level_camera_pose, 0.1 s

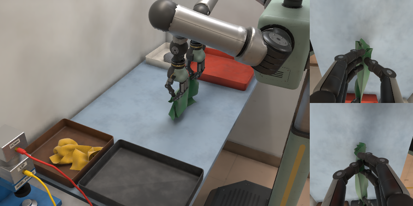R 193 780 1386, 1 100 0, 88 -1 -48, 0, tips 0 -5 146, 23 -1 144, 0 11 149, -23 -1 146. L 98 786 1214, 0 100 -1, -88 0 47, 2, tips 0 16 145, 23 0 146, 0 -4 148, -23 0 146. Base. Camera 933, 0 56 83, 100 0 0
R548695596501600500588499452000t500500500i500500500m500500500r500500500 L525697553500600499412500547002t500500500i500500500m500500500r500500500 B500500500

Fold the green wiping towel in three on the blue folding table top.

R546697597500600500588500452000t500513494m500488495r500497498 L523699555500600500412500547000t500495499i500501500m500507497r500502499
